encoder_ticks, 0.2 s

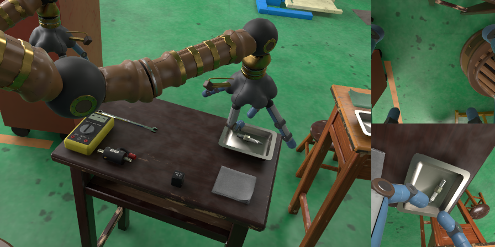R joints 4 45 9 56 -1 -90 -19, 892 -330 853, 20 5 -98, 97 14 21, 26, tips 0 -23 163, 146 0 158, 0 23 163, -145 0 159. L joints -8 9 6 106 -1 -115 92, 588 216 806, 0 0 -100, 0 -100 0, 195, tips 0 110 179, 110 0 179, 0 -110 179, -110 0 179. Torso joints 408. Camera 212 -771 1460, 55 55 -63, 76 -65 10
2088,2559,2148,2686,2032,1030,1836,26,0,-23,163,146,0,158,0,23,163,-145,0,159,1957,2155,2114,3255,2036,736,3093,195,0,110,179,110,0,179,0,-110,179,-110,0,179,408

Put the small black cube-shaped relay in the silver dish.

2083,2557,2149,2701,2017,1001,1872,26,0,-23,163,145,0,158,0,23,163,-146,0,158,1957,2155,2114,3255,2036,736,3093,195,0,110,179,110,0,179,0,-110,179,-110,0,179,408
